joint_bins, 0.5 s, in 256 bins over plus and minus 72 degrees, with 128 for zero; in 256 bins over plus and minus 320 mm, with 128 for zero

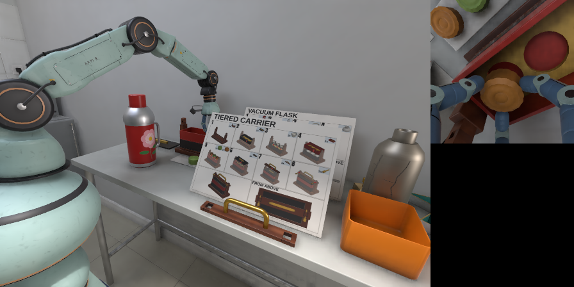R joints 27 49 65 -6 61 -32, 558 -326 981, -3 -13 -99, 99 12 -5, 47, tips 0 -32 146, 27 15 146, -27 15 146. Torso joints 315. Base. Camera -342 -585 1238, 91 25 -32, 27 -96 3

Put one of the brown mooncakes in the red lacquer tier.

127 129 129 126 125 129 57 128 128 128 128 128 128 128 128 128 128 128 128 128
